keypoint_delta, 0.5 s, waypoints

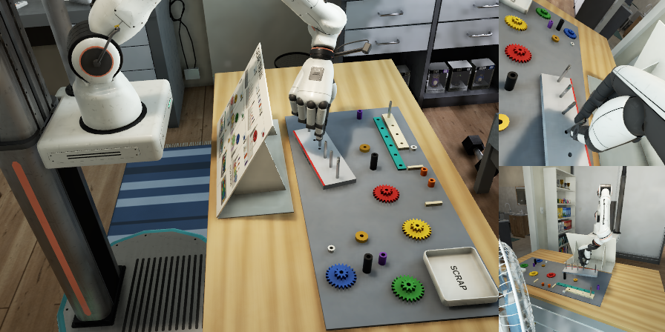R 139 763 1080, -2 100 -5, -35 -5 -94, 0, tips 21 54 177, 23 79 178, 9 64 89, -15 61 79, -31 59 72. Base. Camera 842, -5 63 78, 100 7 0

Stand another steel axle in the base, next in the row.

R499505498499500502499500502t501509497i501492497m500500500r500500500l501500500 B500500500
